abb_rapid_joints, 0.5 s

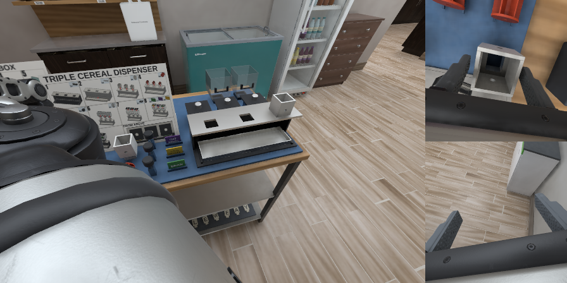R joints 124 76 -82 131 -114 101 -136, 413 -356 462, 77 -36 -53, -18 -92 36, 110. L joints 74 125 -110 76 110 -73 4, 5 659 88, -10 -18 -98, -87 50 0, 74. Torso joints 488. Base. Head 45 46. Camera 97 57 512, 49 49 -72, 71 -71 0
T_ROB_R: MoveAbsJ [124.3,75.8,-81.9,131.1,-113.9,101.5,-136.2], vmax, fine, tool0;
T_ROB_R: g_MoveTo 110.0;
T_ROB_L: MoveAbsJ [74.3,125.2,-110.2,76.5,109.6,-72.7,4.3], vmax, fine, tool0;
T_ROB_L: g_MoveTo 74.1;
Set_torso [487.7];
Set_base [0.0,0.0,0.0];
Set_head [45.0,46.0];

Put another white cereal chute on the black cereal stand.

T_ROB_L: MoveAbsJ [74.3,125.4,-110.3,76.6,109.6,-72.7,4.3], vmax, fine, tool0;
T_ROB_L: g_MoveTo 47.1;
